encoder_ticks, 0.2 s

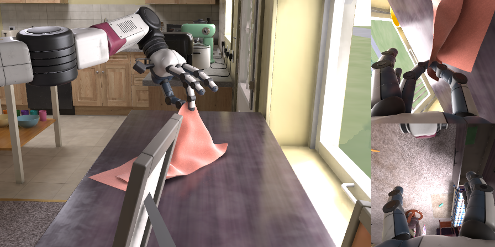R joints 143 -6 53 80 -27 -73 -33, 454 73 1229, 0 0 -100, 0 100 0, 126, tips 0 -75 145, 23 74 147, 0 74 147, -23 74 147. L joints 81 113 -89 48 133 -109 -102, -298 793 1164, 41 50 -76, -50 -57 -65, 0, tips 0 4 143, 23 -78 145, 0 -8 150, -23 -77 145. Torso joints 289. Camera 606 828 1382, -96 -4 -28, -4 100 1
3675,1976,2648,2961,1742,1222,1670,126,0,-75,145,23,74,147,0,74,147,-23,74,147,2974,3333,1032,2595,3556,804,890,0,0,4,143,23,-78,145,0,-8,150,-23,-77,145,289

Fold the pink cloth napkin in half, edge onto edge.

3675,1976,2648,2961,1742,1222,1670,126,0,-75,145,23,74,147,0,74,147,-23,74,147,2974,3333,1032,2595,3556,804,890,0,0,-8,137,23,-78,145,0,22,132,-23,-77,146,289
